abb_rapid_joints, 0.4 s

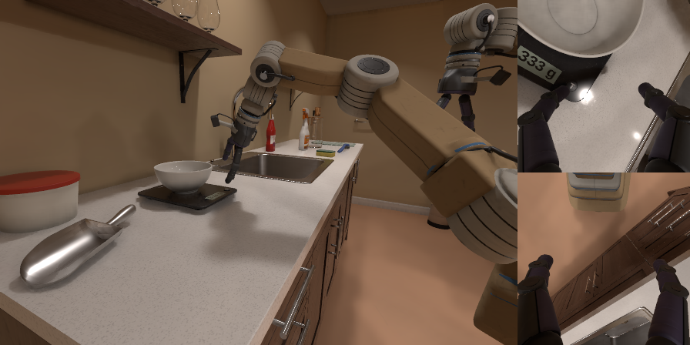R joints 168 -18 -129 59 26 97 168, 279 54 1095, 0 0 -100, 0 100 0, 126, tips 0 -74 146, 0 74 147. L joints 133 0 104 58 71 24 21, 560 515 988, 42 24 -87, 91 -12 41, 90, tips 0 53 146, 0 -53 147. Torso joints 311. Camera -121 669 1137, 91 -34 -23, -34 -94 3
T_ROB_R: MoveAbsJ [168.2,-18.0,-129.5,59.2,25.7,96.5,168.3], vmax, fine, tool0;
T_ROB_R: g_MoveTo 126.1;
T_ROB_R: Set_thumb [0.0,-74.4,146.1];
T_ROB_R: Set_index [0.0,73.6,146.7];
T_ROB_L: MoveAbsJ [133.4,-0.3,104.3,57.9,70.8,24.3,21.0], vmax, fine, tool0;
T_ROB_L: g_MoveTo 89.6;
T_ROB_L: Set_thumb [0.0,53.3,146.1];
T_ROB_L: Set_index [0.0,-52.9,146.9];
Set_torso [311.5];

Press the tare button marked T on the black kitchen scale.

T_ROB_R: MoveAbsJ [168.2,-18.0,-129.4,59.2,25.7,96.5,168.3], vmax, fine, tool0;
T_ROB_L: MoveAbsJ [132.0,-1.4,103.4,60.7,70.3,22.0,19.7], vmax, fine, tool0;
T_ROB_L: g_MoveTo 89.9;
T_ROB_L: Set_index [0.0,-53.2,146.9];
